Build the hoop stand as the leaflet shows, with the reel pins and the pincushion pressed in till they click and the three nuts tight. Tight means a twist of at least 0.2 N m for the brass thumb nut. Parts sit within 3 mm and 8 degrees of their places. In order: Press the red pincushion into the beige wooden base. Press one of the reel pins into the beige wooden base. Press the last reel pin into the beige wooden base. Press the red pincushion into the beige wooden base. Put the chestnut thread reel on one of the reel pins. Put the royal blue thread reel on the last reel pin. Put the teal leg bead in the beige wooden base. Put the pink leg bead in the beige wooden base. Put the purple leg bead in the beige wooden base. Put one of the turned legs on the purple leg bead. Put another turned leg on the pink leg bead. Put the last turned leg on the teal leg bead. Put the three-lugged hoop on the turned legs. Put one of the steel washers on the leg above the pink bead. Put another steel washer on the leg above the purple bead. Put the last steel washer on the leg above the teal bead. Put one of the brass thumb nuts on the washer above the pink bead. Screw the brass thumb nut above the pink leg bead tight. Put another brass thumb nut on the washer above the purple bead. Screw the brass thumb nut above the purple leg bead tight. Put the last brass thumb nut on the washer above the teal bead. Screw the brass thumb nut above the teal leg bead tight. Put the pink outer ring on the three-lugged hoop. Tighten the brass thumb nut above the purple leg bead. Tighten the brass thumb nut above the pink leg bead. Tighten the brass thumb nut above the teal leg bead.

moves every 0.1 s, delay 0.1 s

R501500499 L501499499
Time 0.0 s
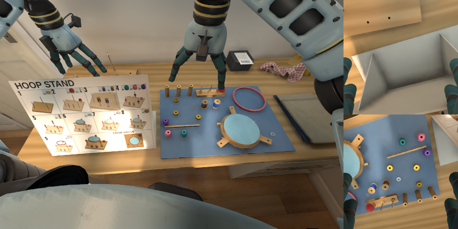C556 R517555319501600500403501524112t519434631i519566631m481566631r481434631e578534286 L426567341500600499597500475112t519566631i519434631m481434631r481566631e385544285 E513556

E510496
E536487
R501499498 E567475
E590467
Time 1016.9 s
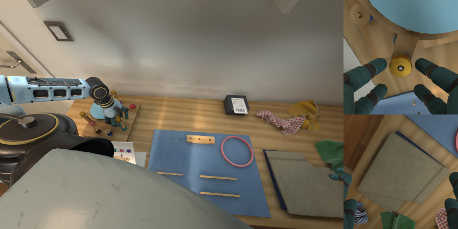C557 R635604250500600500449500586112t519434631i519566631m481566631r481434631e614543176 L435641334509600497542499591032t518525631i519476631m481475631r481525631e386543289 E529557

L500500501500482500500
L500500502500484500500
L500499501500486500500
L500499501500490500500
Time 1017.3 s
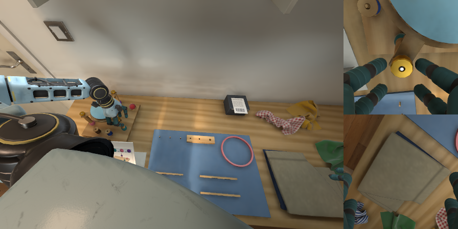C557 R635604250500600500449500586112t519434631i519566631m481566631r481434631e614543176 L435641335509600498521500598032t518525631i519476631m481475631r481525631e386543289 E529557

hold
hold
hold
hold
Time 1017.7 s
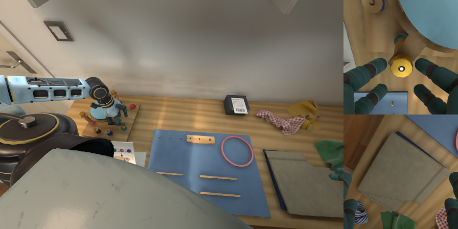C557 R635604250500600500449500586112t519434631i519566631m481566631r481434631e614543176 L435641335509600499512500599032t518525631i519476631m481475631r481525631e386543289 E529557

L501500500
hold
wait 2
Lt500495500i500505500m500505500r500495500
hold
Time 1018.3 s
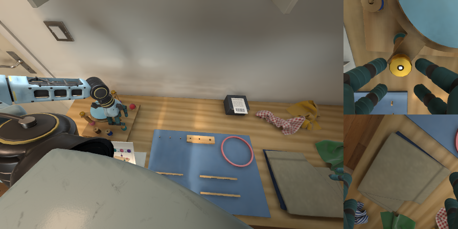C557 R635604250500600500449500586112t519434631i519566631m481566631r481434631e614543176 L436641335509600499512500599032t518524631i519476631m481475631r481525631e386543290 E529557

Lt500495500i500505500m500505500
Lt500495500i500505500m500505500r500495500
Lt500495500i500505500m500505500
Lt500494500i500505500m500505500r500496500
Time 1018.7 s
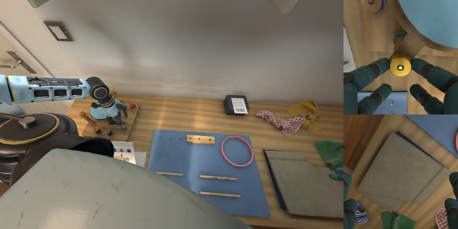C557 R635604250500600500449500586112t519434631i519566631m481566631r481434631e614543176 L436641336509600499512500599021t518518631i519481631m481481631r481519631e386543290 E529557

Lt500494500i500505500m500505500r500496500
Lt500499500i500501500m500505500r500496500
L499501498t500500499m500505500r500496500
Lm500505500r500496500
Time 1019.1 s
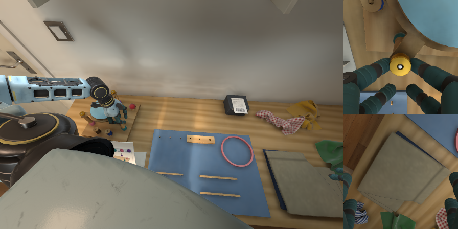C557 R635604250500600500449500586112t519434631i519566631m481566631r481434631e614543176 L435640336509600499513500599017t519516632i519483632m481487631r481514631e386543290 E529557

Lm500505500r500496500
Lm500505500r500496500
Lt500499500m500505500r500496500
Lt500499500r500496500
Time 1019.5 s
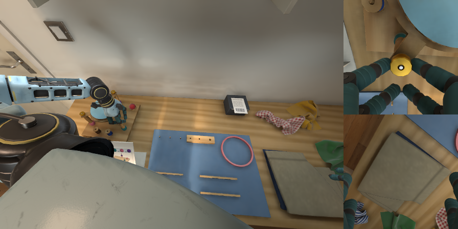C557 R635604250500600500449500586112t519434631i519566631m481566631r481434631e614543176 L435641335509600499513500599018t519517631i519483631m481493631r481510631e386543290 E529557

Li500501500r500496500
Lt500498499i500502499r500499499
Lt500494498i500508497m500507497r500494497
Lt500490496i500514495m500513493r500489494
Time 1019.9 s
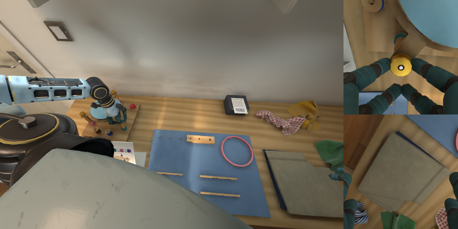C557 R635604250500600500449500586112t519434631i519566631m481566631r481434631e614543176 L435641336509600499513500599019t519518631i519482631m481494631r481508631e386543290 E529557

Lt500489496i500516494m500514492r500486493
Lm500513493r500487494
L499501499501501500500i500513495
L499501498500507500500e499503499
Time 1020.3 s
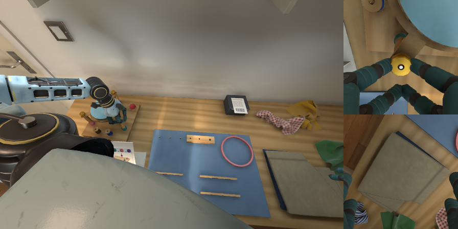C557 R635604250500600500449500586112t519434631i519566631m481566631r481434631e614543176 L435640336509600499513500599013t519515630i519486630m481497630r481506630e386543290 E529557

L499501497500512500500
L499501497500511499500
Li500514495
hold
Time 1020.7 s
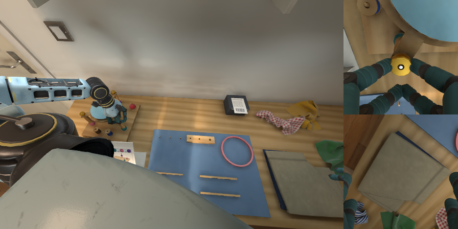C557 R635604250500600500449500586112t519434631i519566631m481566631r481434631e614543176 L435641335509600498524499597013t519515630i519485630m481498630r481507631e386544289 E529557

L499501499i500513495
hold
L499501499500501500500
L499501498500506500500
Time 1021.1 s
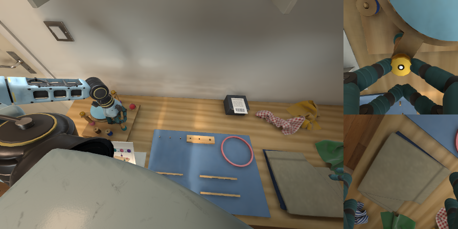C557 R635604250500600500449500586112t519434631i519566631m481566631r481434631e614543176 L435641335509600498525499597013t519515630i519485630m481498629r481507631e386544289 E529557

L499500498500510500500i500514495
L499500499500509500500
hold
hold
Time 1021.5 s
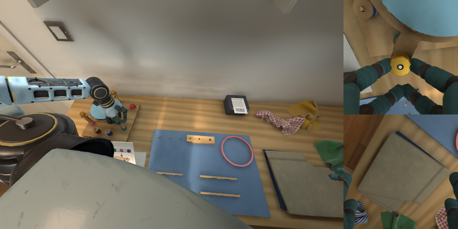C557 R635604250500600500449500586112t519434631i519566631m481566631r481434631e614543176 L435640334509600497534500594013t519514630i519485631m481499629r481507631e386544289 E529557

hold
hold
L499501499
hold
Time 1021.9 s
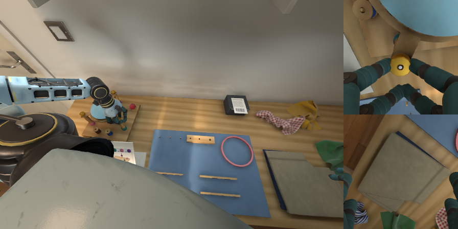C557 R635604250500600500449500586112t519434631i519566631m481566631r481434631e614543176 L435640335509600497534500594013t519514630i519485631m481500629r481507631e386544289 E529557

L499500499500501500500
L499500499500505500500
L498500498500509500500
L498500498500508499500
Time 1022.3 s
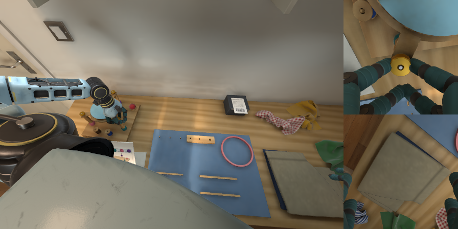C557 R635604250500600500449500586112t519434631i519566631m481566631r481434631e614543176 L435641334508600497537500593013t519514630i519485631m481500629r481507631e386543289 E529557

hold
hold
hold
L499500499500505500500
L499501498500509500500
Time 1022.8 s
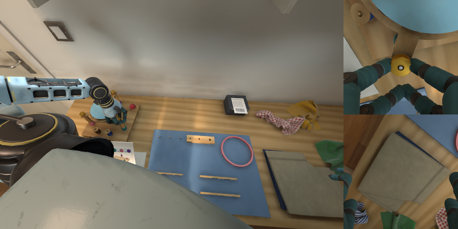C557 R635604250500600500449500586112t519434631i519566631m481566631r481434631e614543176 L435641334509600497542499591013t519514630i519485631m481500629r481507631e385543289 E529557

L499501498500508500500
L499500499500505500500
hold
hold
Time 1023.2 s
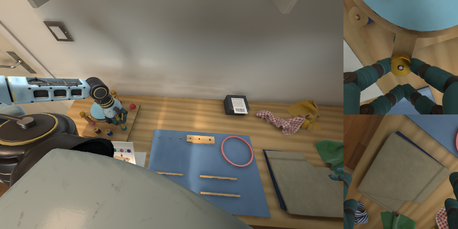C557 R635604250500600500449500586112t519434631i519566631m481566631r481434631e614543176 L435641334508600496550500587013t519514630i519485631m481500629r481507631e386543289 E529557

hold
hold
hold
hold
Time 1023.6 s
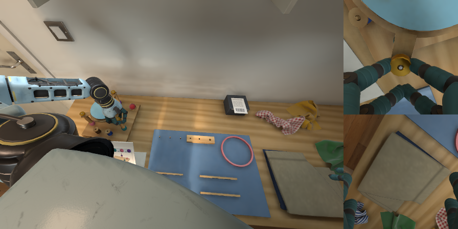C557 R635604250500600500449500586112t519434631i519566631m481566631r481434631e614543176 L435641334508600496550500586013t519514630i519485631m481500629r481507631e386543290 E529557

hold
hold
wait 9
L499501499500505500500
L498501498500509500500
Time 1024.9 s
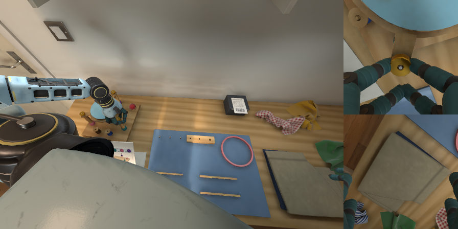C557 R635604250500600500449500586112t519434631i519566631m481566631r481434631e614543176 L435641334508600496551500586013t519514630i519485631m481500629r481507631e386543290 E529557

L498501498500508500500
hold
hold
hold
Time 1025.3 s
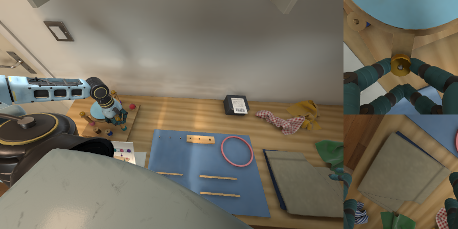C557 R635604250500600500449500586112t519434631i519566631m481566631r481434631e614543176 L435641333508600495557500582013t519514630i519485631m481500629r481507631e386543290 E529557

L499501499500505500500
L499500498500508500500
L499500498500507500500
hold
hold
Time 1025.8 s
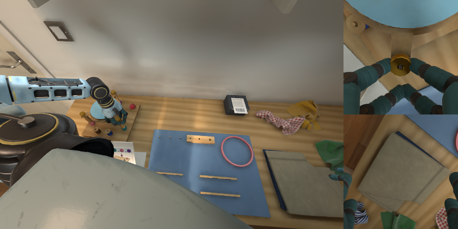C557 R635604250500600500449500586112t519434631i519566631m481566631r481434631e614543176 L435641333507600495562500578013t519514630i519485631m481500629r481507631e386543290 E529557

hold
Lt500496499i500507498m500505498r500493497
Lt501500500i500499500m500501500r500501500
Lt500502500i500498500m500498500r500502500
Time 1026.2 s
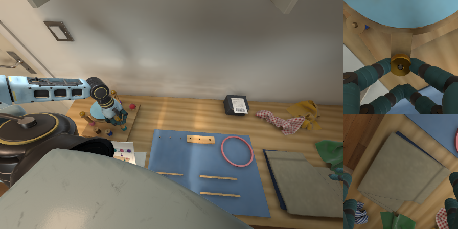C557 R635604250500600500449500586112t519434631i519566631m481566631r481434631e614543176 L435641333507600494563500578013t519515630i519485631m481500629r481508631e386543290 E529557

Lt500504500i500496500m500496500r500504500
Lt499511500i500490500m500483501r500514499
L499500499t499511501i500488500m500480502r500514500
Lt499505501i500493500m500483502
Lt500500501i500499500m500489501r500505500
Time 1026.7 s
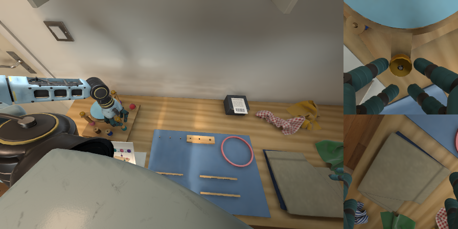C557 R635604250500600500449500586112t519434631i519566631m481566631r481434631e614543176 L435641333507600494563500578033t519525631i519476631m481487630r481519631e386543290 E529557

Lt500498500i500502500
hold
hold
L500500500500492500500
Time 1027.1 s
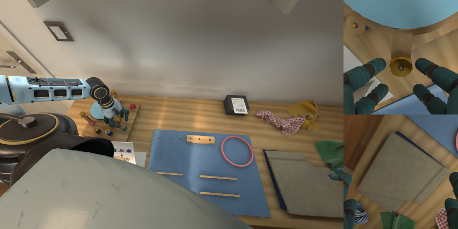C557 R635604250500600500449500586112t519434631i519566631m481566631r481434631e614543176 L435641333507600494563500578033t519525631i519475631m481476631r481524631e386543290 E529557

L501500502500482500500
L501499504500470500500
L502499505500462500500
L501499505501457500500e499503497
